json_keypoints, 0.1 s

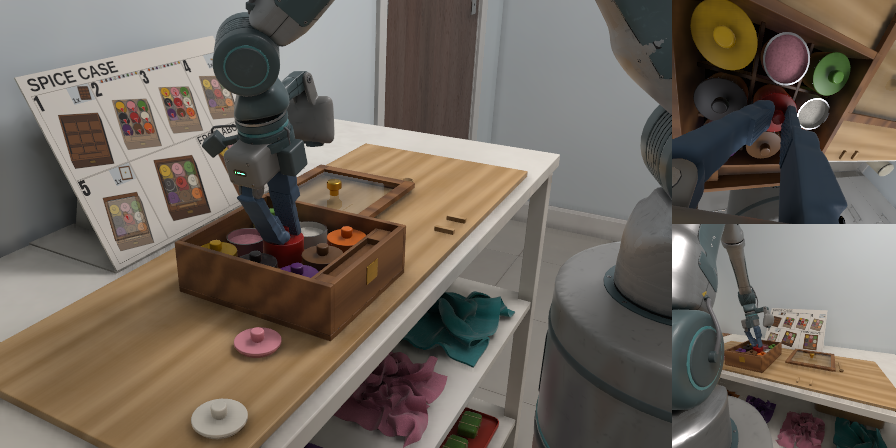R 464 238 887, 6 -25 -97, 22 -94 26, 14. Base. Camera -175 806 1270, 63 -66 -41, -72 -69 0
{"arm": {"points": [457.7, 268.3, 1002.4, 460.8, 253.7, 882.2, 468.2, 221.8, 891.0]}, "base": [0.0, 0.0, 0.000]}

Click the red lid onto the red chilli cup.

{"arm": {"points": [458.4, 268.8, 992.2, 460.0, 261.5, 869.9, 470.7, 215.3, 882.7]}, "base": [0.1, -0.1, 0.000]}
